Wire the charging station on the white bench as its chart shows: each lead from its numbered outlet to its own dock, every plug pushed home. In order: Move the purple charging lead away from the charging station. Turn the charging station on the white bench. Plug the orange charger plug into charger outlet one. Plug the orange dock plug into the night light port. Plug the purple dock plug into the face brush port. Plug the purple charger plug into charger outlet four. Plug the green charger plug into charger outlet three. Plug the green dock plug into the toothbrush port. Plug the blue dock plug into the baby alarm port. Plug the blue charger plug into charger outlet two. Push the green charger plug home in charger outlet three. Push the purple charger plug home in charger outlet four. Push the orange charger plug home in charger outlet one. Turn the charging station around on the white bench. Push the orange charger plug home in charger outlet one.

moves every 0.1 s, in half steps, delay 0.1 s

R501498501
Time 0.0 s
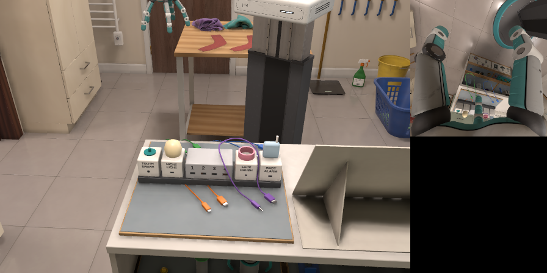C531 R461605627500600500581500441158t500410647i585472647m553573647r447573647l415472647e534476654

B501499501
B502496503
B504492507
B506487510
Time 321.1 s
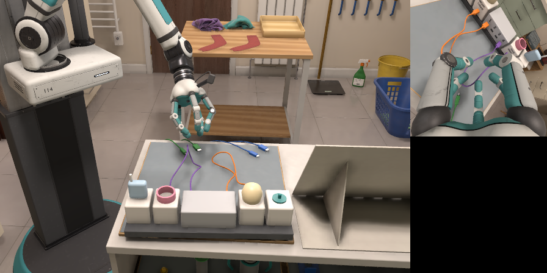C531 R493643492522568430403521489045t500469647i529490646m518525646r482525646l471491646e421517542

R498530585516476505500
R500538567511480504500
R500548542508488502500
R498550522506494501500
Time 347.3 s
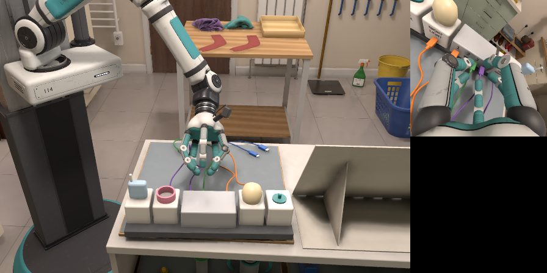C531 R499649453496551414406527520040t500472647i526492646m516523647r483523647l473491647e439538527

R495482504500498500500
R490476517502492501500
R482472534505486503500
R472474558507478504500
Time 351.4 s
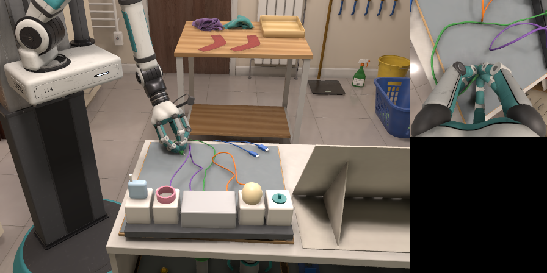C531 R480669507539577449410520461006t500490644i509497644m505508643r495514645l488493645e429523542

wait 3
R497490501
R497482501
R497472501
R496468500
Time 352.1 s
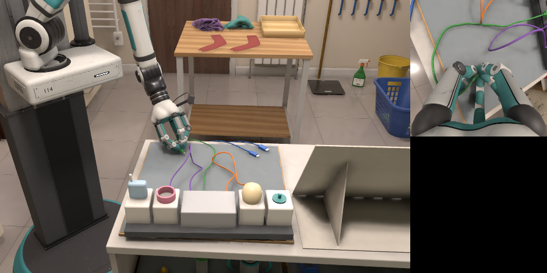C531 R480668507539577449410520461006t500490644i509497644m505508643r495514645l488493645e427521543

R496476500
hold
R498498499
hold
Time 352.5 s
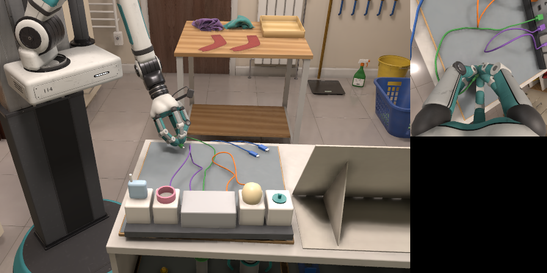C531 R479663507539577449410520461006t500490644i509497644m505508643r495514645l488493645e423518543

hold
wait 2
R497498498
hold
hold
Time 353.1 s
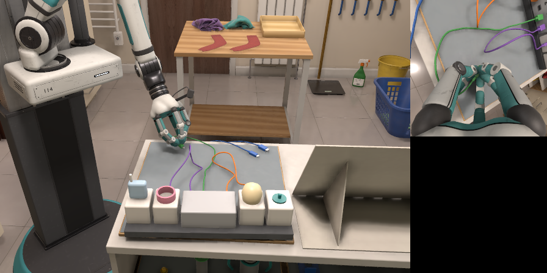C531 R480663507539577449410520461006t500490644i509497644m505508643r495514645l488493645e423518543

hold
R499490502
R500480500
R501466498498502499500
R507452492
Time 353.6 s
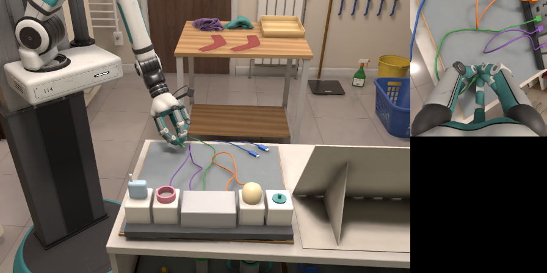C531 R480661507539577449410520461006t500490644i509497644m505508643r495514645l488493645e422517543

R520444482497506498500
R537444466492510498500
R553454450488514497500
R566462439486518496500
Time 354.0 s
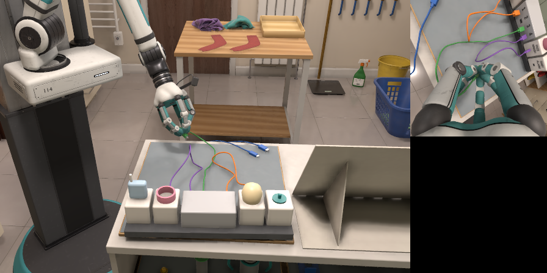C531 R485650503537575445408520465006t500490644i509497644m505508643r495514645l488493645e415513544

R575472433488520497500
R579480430488522500500
R580488429490524501500
R581492430493524500500
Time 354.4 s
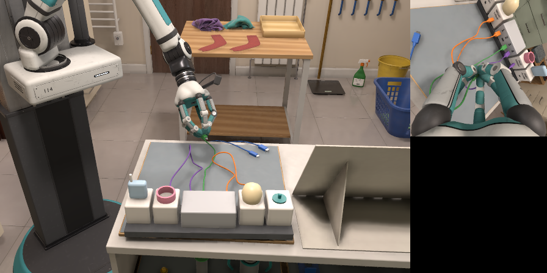C531 R501644488529569433404518477006t500490644i509497644m505508643r495514645l488493645e423519541

R582496428497524501500
R581498427500524500500
R580502429501522498500
R576508431504520498500
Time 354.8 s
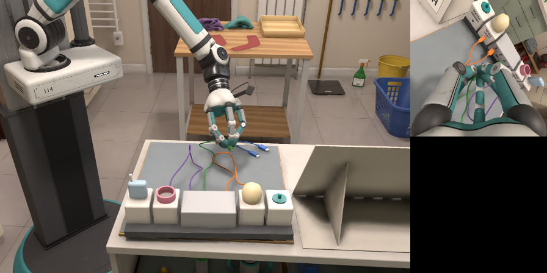C531 R519644472515568428401516495006t500490644i509497644m505508643r495514645l488493645e436532535

R571518435507518497500
R567526438508516495500
R560532443509514493500
R554534448507512492500
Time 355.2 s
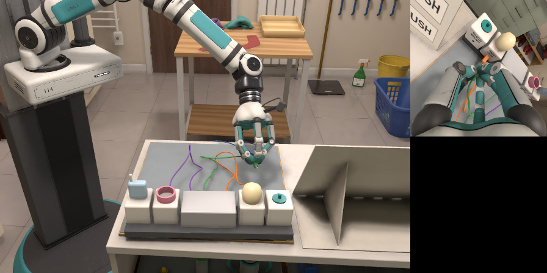C531 R535648458505571430402517510006t500490644i509497644m505508643r495514645l488493645e448551527

R541534459505508491500
R525534470504502493500
R511528478502500497500
R502524485
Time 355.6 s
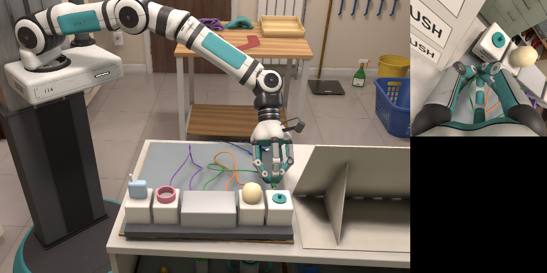C531 R544657449503574433404520518006t500490644i509497644m505508643r495514645l488493645e453569522

R498518492
R496510495
R497502498
hold
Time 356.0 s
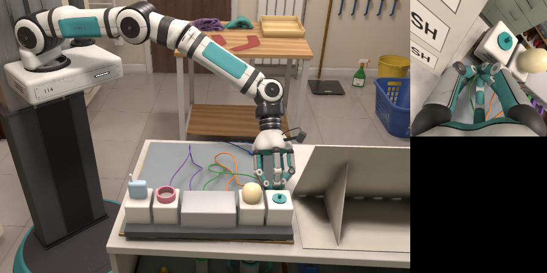C531 R545661446503575434404520518006t500490644i509497644m505508643r495514645l488493645e453575520

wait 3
R497496501
hold
hold
R497498498500504500500
R493500496500508500500
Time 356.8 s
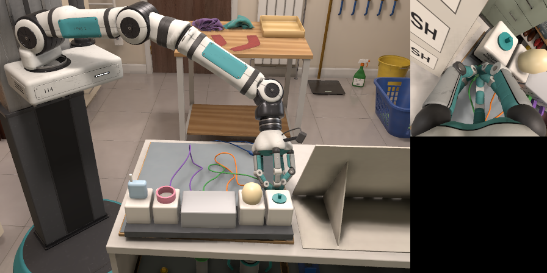C531 R545661446504575433404521518006t500490644i509497644m505508643r495514645l488493645e453575520

R493500496
R494498494
R497496493
R497498493
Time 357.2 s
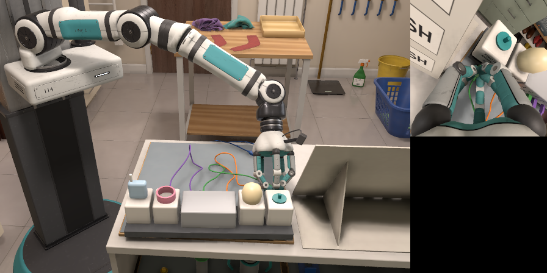C531 R544661445501575433404520521006t500490644i509497644m505508643r495514645l488493645e454577520

R496498495
R496496495
R495496497
R495498497
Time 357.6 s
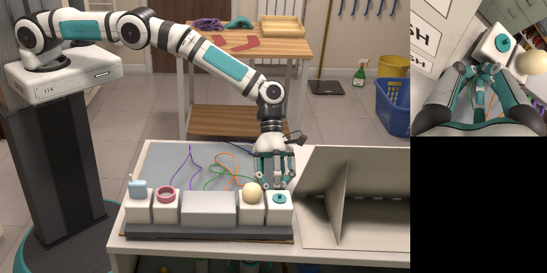C531 R544661444501575433404520521006t500490644i509497644m505508643r495514645l488493645e454578519

hold
hold
R495498497
R496498495
